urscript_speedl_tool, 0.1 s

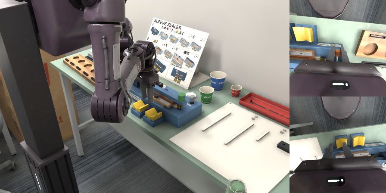R -26 636 1030, 1 100 0, -60 1 80, 33. L -123 690 1254, 0 100 -1, -64 0 77, 17. Base. Camera 779, -3 52 85, 100 6 0

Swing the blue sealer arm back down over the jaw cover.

speedl(in_tool([0.000, 0.000, 0.000, 0.00, 0.00, 0.00]), a=5) # right
rq_move(179) # right
speedl(in_tool([-0.014, -0.008, -0.001, 0.00, 0.00, 0.00]), a=5) # left
rq_move(255) # left
set_base([0.000, 0.000, 0.00])
